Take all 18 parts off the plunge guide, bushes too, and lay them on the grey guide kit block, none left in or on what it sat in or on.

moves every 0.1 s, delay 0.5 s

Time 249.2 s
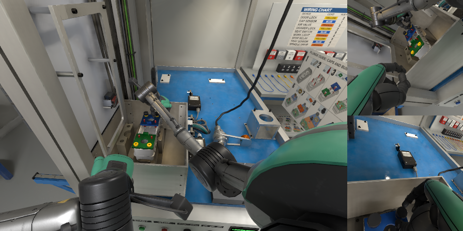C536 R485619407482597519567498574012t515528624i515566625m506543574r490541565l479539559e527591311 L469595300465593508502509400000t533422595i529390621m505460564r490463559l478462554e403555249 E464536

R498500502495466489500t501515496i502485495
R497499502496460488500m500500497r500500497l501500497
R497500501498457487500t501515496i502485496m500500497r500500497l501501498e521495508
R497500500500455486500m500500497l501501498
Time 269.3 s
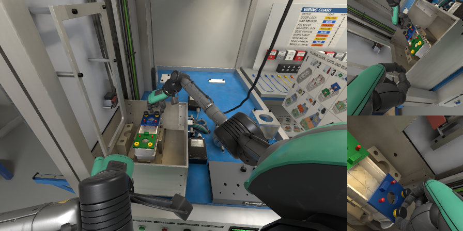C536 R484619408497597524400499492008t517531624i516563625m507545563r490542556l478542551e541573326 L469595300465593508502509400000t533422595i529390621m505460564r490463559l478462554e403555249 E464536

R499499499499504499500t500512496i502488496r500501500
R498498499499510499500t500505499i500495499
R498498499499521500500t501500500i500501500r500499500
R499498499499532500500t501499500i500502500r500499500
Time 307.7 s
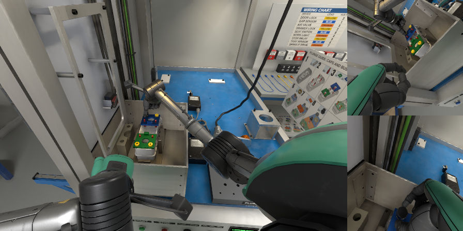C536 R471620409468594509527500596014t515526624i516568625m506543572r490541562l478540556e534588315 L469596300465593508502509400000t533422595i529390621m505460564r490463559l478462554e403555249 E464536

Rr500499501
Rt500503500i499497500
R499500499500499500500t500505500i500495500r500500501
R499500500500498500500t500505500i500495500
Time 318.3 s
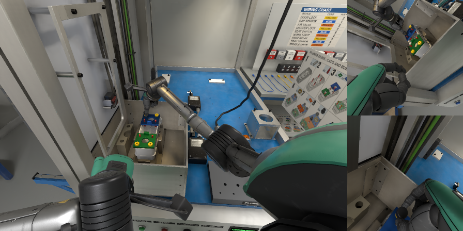C536 R471619409490599497467500594008t515530624i515563625m507544569r490540561l479539555e535581321 L469595300465593508502509400000t533422595i529390621m505460564r490463559l478462554e403555249 E464536

R501501498506454498500
R501501498504460500500m500501498r499501499l500501499
R501501499503470500500
R501500499501483500500
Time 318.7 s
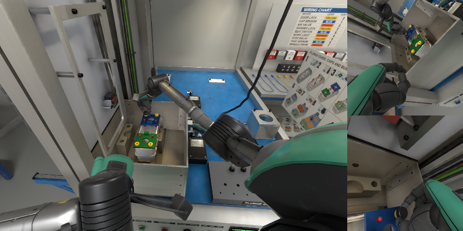C536 R471620409510598515416500554008t515530624i516562625m507544565r491540558l479540553e536577323 L469595300465593508502509400000t533422595i529390621m505460564r490463559l478462554e403555249 E464536

R500500499t500512497i501488497r500502499l500501500
R500500500500499500500t501513496i502487496
Rt501515495i502486495
Rt501512496i502488496
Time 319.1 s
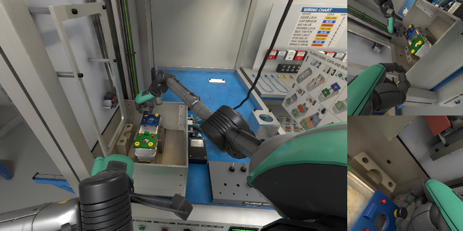C536 R471620409500597525400500498009t516530624i516562625m507545562r490542556l479541551e532570326 L469595300465593508502509400000t533422595i529390621m505460564r490463559l478462554e403555249 E464536

R500500500500501500500t500507498i501493498
R500499500501504500500t500503500i500498500
R499498500502509500500t500500501i500501500
R499498500502521499500t500499500i500501500
R499499500502532499500t500499500i500502500
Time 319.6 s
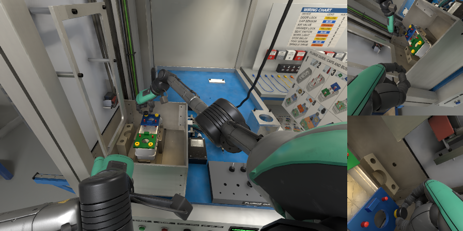C536 R471620409498597525400500493009t515530624i515562625m507545562r490543556l478542551e530568327 L469595300465593508502509400000t533422595i529390621m505460564r490463559l478462554e403555249 E464536

R498499500499540501500t500498499i500502500
R498499501494543504500i500502500
R500499503487542509500t500499500m500500501r500500501
R502500504483541515500i500502500m500499505r500499502l500500503
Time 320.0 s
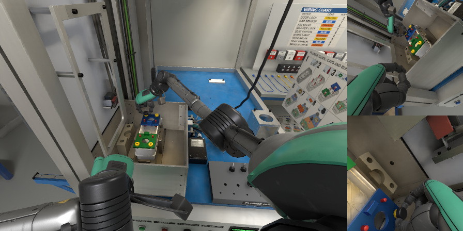C536 R471619409503596527400501510012t515528625i515564625m507545562r490543556l478542551e535574325 L469595300465593508502509400000t533422595i529390621m505460564r490463559l478462554e403555249 E464536

R503500504485541518500m500499506r500498506l501498505
R504500502488542518500m500500506r500499503l501497504e502508495
R504500499492543517500r500497504l501498504
R504500499496544516500m499501503r500498504l500499504
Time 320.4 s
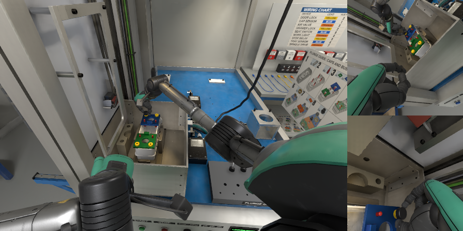C536 R471619409510599513424500565015t515526624i515566626m507545562r490543556l478542551e536578323 L469595300465593508502509400000t533422595i529390621m505460564r490463559l478462554e403555249 E464536

R503501497499545516500m499500502l500500503
R502501497501544515500m500500502
R501501497503538512500m500500502r500500502
R500501497503530508500m500500502
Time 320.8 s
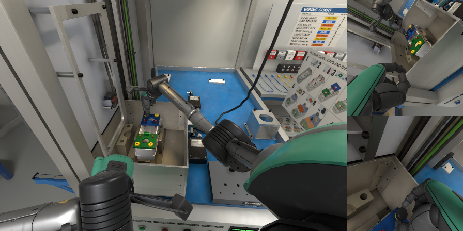C536 R471619409485599496477500597015t515526624i515568626m507544569r490541561l479539556e536582320 L469595300465593508502509400000t533422595i529390621m505460564r490463559l478462554e403555249 E464536

R500501498502518504500r500501501
R499500499
Rm500499501
hold
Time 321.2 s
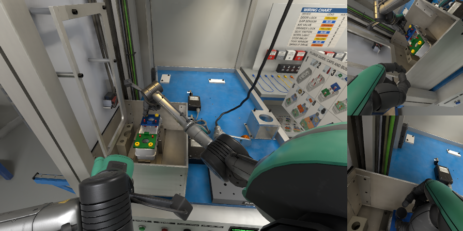C536 R472619409465593515539500592015t515526624i515568626m506544572r490540565l479539559e533589314 L469596300465593508502509400000t533422595i529390621m505460564r490463559l478462554e403555249 E464536

Rt500503500i499497500
R500499499500499500500t500505500i500495500m500500501
R500499499500498500500i500494500
R500499500500496499500t500499500i500494500
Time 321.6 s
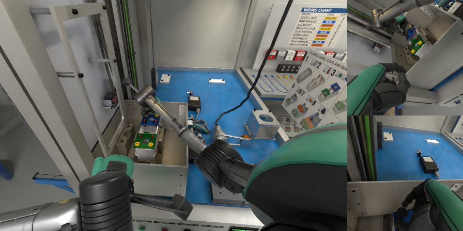C536 R472619409465591522553500585015t515526624i515568626m506544573r490540566l479539559e531590313 L469596300465593508502509400000t533422595i529390621m505460564r490463559l478462554e403555249 E464536

R500499500499493498500t500503499i500496499
R499500501498484496500t501510497i502491497m500500498r500500499l500500499
R499500502497474493500t501516496i502486495m500500497r500500497l501500497
R498499502498465489500t501514497i502487496m500500497
R497499502499458485500t501514496i502486495m500500497r500500497l501501497
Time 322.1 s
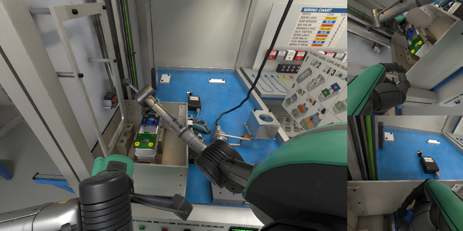C536 R472619409465591521552500586010t515529625i515564626m506543574r490540566l479539559e531590313 L469596300465593508502509400000t533422595i529390621m505460564r490463559l478462554e403555249 E464536

R496499502501455483500t501514496m500500497r500500497
R496499501504455483500i503485495m500500497l500500498
R496499499508456483500t500515495m500500497r500500497l500500498
R496500498511456483500m500500497l500500498
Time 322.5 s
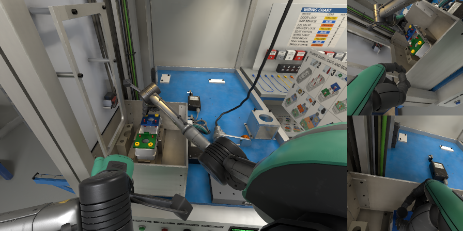C536 R471619409469595508524500597008t515530624i515563625m506544572r490540564l479539557e535587316 L469595300465593508502509400000t533422595i529390621m505460564r490463559l478462554e403555249 E464536

R496501497513456485500m500500497r500501497l500501498
R498501496514456488500
R500501497511454493500m500500497l500501498
R501501498506454498500t502515496r499501499
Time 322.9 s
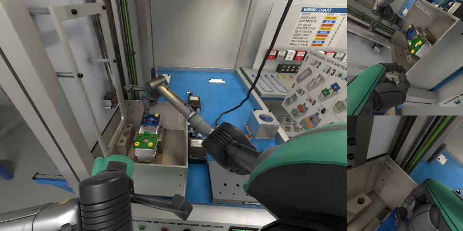C536 R471619409493600497459500591008t516530624i516563625m507544569r490540560l479540554e535579322 L469596300465593508502509400000t533422595i529390621m505460564r490463559l478462554e403555249 E464536

R501501498504460500500
R500501499503469500500m500501499r499501499l500501500
R500500499501483500500
hold
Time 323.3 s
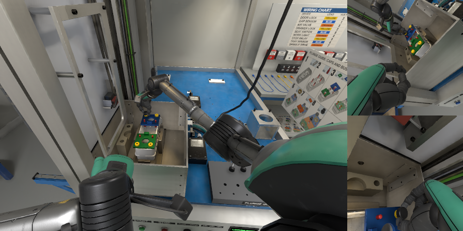C536 R471619409510598518411500546008t515530624i516563625m507544565r491541557l479541552e537576324 L469595300465593508502509400000t533422595i529390621m505460564r490463559l478462554e403555249 E464536

R500500499500499500500
hold
hold
R499499500501504500500t502513496i501488496r500501499
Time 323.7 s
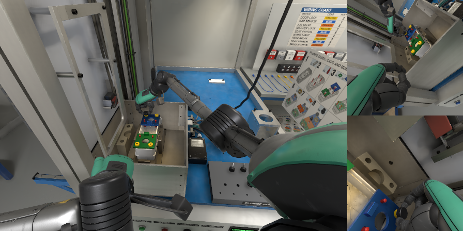C536 R471619409499597526400500495009t515530624i516562625m507545563r490542556l478542551e531569327 L469595300465593508502509400000t533422595i529390621m505460564r490463559l478462554e403555249 E464536

R499498500502510499500t501506499i501495499
R499499500504521499500t500499500i500501500r500499500
R498499500504532499500i500501500r500499500
R498499500500540501500t500499500i500502500
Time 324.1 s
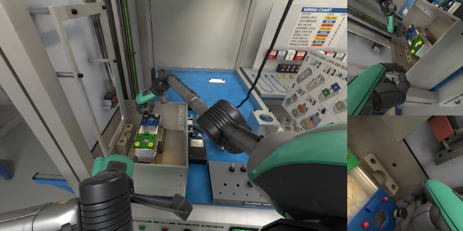C536 R471619409498597525400500493009t515530624i516562625m507545563r490542556l478542551e531568327 L469596300465593508502509400000t533422595i529390621m505460564r490463559l478462554e403555249 E464536

R499499501495544504500t500498500i500502500
R500499503487542510500
R502499505482540516500
R503499504483540518500i499501500m500499505r500499502l501498503
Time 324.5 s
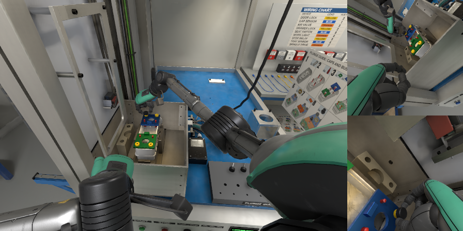C536 R471619409505596528401501516011t515528624i516564625m507545563r490542556l478542551e538577324 L469596300465593508502509400000t533422595i529390621m505460564r490463559l478462554e403555249 E464536

R504500501488542518500i499501500m500499506r500499506l500499503
R504500499493544517500i499501500m500500506r500499505l501498505e505515491
R504500499496544517500m500500504l500499503
R503501498499545516500i500501500m500501503r500500502
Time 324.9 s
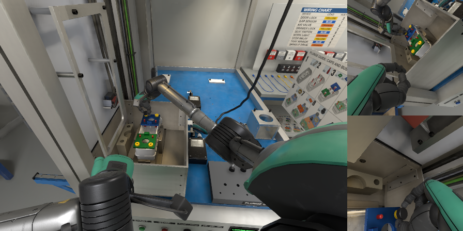C536 R471619409508599510429499571014t515526624i516566625m507545563r490542556l478542551e536579322 L469595300465593508502509400000t533422595i529390621m505460564r490463559l478462554e403555249 E464536

R502502497501544515500m500500502r500500502l500500502
R501501497503538512500m499500502r500500502
R500500497503530508500m499500502r500500502
R500500498502518504500m500500502r500500502l500500502
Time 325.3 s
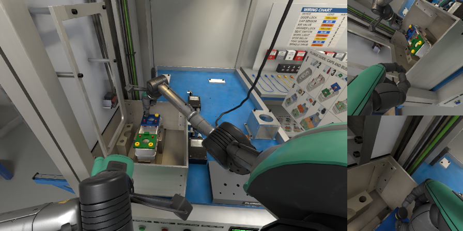C536 R471619409481598498486499599015t514526624i515567625m507544569r490540561l479540555e536584319 L469595300465593508502509400000t533422595i529390621m505460564r490463559l478462554e403555249 E464536

Rr500500502
Rm500500501l501500501
hold
Rt501503500i500497500
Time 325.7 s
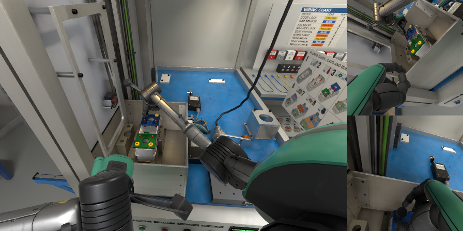C536 R472619409465592519549500587015t514526624i515568625m506544572r490540564l478540558e532590313 L469595300465593508502509400000t533422595i529390621m505460564r490463559l478462554e403555249 E464536

R499500499500499500500t501505500i500495500
R499500499500498500500t501505500i500495500
R500499500500496499500t500505500i500495500
R500499501499493498500t500503499i500496499
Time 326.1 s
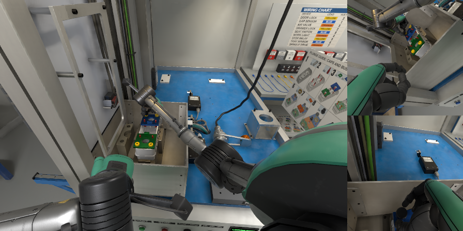C536 R472619409465591522553500585015t514526624i515568625m506544574r490540566l479540559e531590313 L469595300465593508502509400000t533422595i529390621m505460564r490463559l478462554e403555249 E464536

R499499502498484496500t500509497i501490497m500500498r500500498l500500498
R499499502497474493500t501515495i502485495m500500497r500500497
R498499503498465489500t501515495i502485495m500500497r500500497l500500497
R497499503499458486500t501516495i503484495m500500497r500500497
